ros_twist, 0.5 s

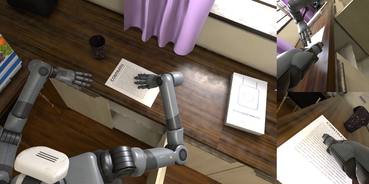R 437 -511 772, 6 -7 -100, 71 71 0, 26, tips 58 103 74, 33 138 102, 6 153 101, -21 141 101. L 582 -106 796, 8 -23 -97, 38 91 -18, 24, tips 58 -103 74, 33 -138 102, 6 -150 106, -22 -144 97. Camera -48 -201 1883, 39 -19 -90, -33 -94 5

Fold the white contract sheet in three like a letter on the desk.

right_twist: {linear: {x: 0.002, y: 0.007, z: -0.053}, angular: {x: 0.08, y: 0.08, z: 0.00}}
right_gripper: {position: 0.026}
right_thumb: {thumb_x: 0.000, thumb_y: 0.000, thumb_z: 0.000}
right_index: {index_x: 0.000, index_y: -0.008, index_z: 0.008}
right_middle: {middle_x: 0.000, middle_y: 0.000, middle_z: 0.000}
right_ring: {ring_x: 0.000, ring_y: 0.008, ring_z: -0.008}
left_twist: {linear: {x: 0.000, y: 0.000, z: 0.000}, angular: {x: 0.00, y: 0.00, z: 0.00}}
left_gripper: {position: 0.024}
left_thumb: {thumb_x: 0.000, thumb_y: 0.000, thumb_z: 0.000}
left_index: {index_x: 0.000, index_y: 0.008, index_z: 0.008}
left_middle: {middle_x: 0.000, middle_y: -0.001, middle_z: 0.001}
left_ring: {ring_x: 0.000, ring_y: 0.000, ring_z: 0.000}
